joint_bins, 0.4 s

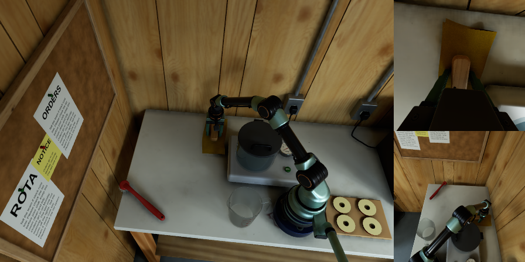R joints 46 54 77 49 44, 354 -363 15, 0 0 -100, -100 0 0, 50. Camera 365 428 1112, 5 -59 -81, -99 -10 1

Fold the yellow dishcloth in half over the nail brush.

123 123 137 121 132 160
